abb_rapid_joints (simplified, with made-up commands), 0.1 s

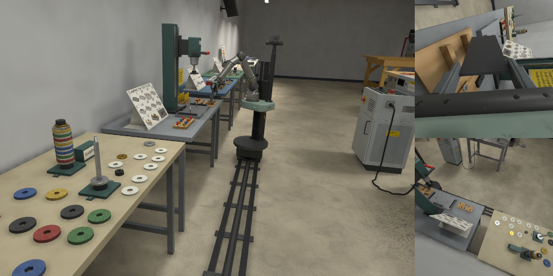R joints 13 26 -13 118 108 62 -44, 622 -55 95, 78 54 -31, 32 6 94, 76. Torso joints 356. Base. Camera 2674 1973 601, -66 -67 -33, -72 69 3
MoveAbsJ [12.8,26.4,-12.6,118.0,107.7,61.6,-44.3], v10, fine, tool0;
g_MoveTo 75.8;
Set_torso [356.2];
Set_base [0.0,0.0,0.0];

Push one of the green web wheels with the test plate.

MoveAbsJ [12.2,25.7,-13.0,118.3,108.1,61.7,-51.4], v30, fine, tool0;
g_MoveTo 65.3;
Set_base [0.1,0.1,0.0];
